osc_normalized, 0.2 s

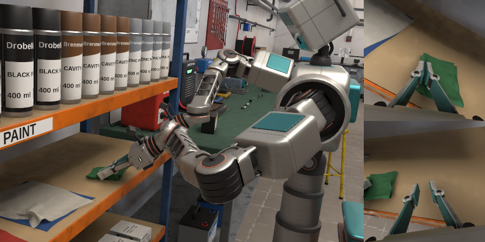R 633 129 973, 78 22 -59, 28 -96 0, 27. L 650 348 943, 80 16 -58, 27 -95 12, 3. Camera 71 1442 1424, 28 -93 -23, -95 -31 9

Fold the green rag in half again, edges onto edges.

[0.000, 0.000, 0.000, 0.000, 0.000, 0.000, 0.62, 0.008, -0.020, 0.000, 0.000, 0.000, 0.000, 1.00]
